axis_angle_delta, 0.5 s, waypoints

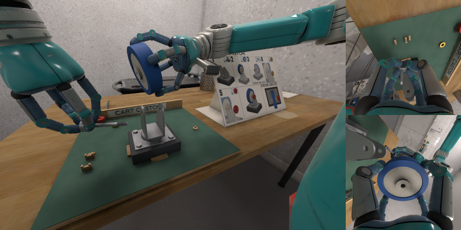R 382 -197 208, 16 94 -29, 40 20 89, 94, tips 0 -55 123, 53 0 123, 0 53 123, -54 0 123. L 398 -59 120, 5 -20 -98, 96 28 -1, 14, tips 0 11 123, 12 0 122, 0 -16 123, -15 0 123. Base. Head -41 26. Camera 147 -61 226, 68 -59 -43, -66 -75 0

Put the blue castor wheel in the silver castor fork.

right position: -2.9 0.5 -1.5; rotation: 0.89 0.17 -0.43 19.6; gripper: 8.0; thumb: 0.0 1.2 0.0; index: -1.9 0.0 -0.1; middle: 0.0 -1.8 -0.1; ring: 2.0 0.0 -0.1
left position: -0.9 -1.1 0.8; rotation: -0.06 -0.06 1.00 10.5; gripper: 0.0; thumb: 0.0 -1.1 -0.6; index: -1.1 -0.1 -0.6; middle: 0.1 1.9 -1.0; ring: 1.8 -0.1 -1.0
base: 0.0 0.0 0.0
head: 0.2 0.0
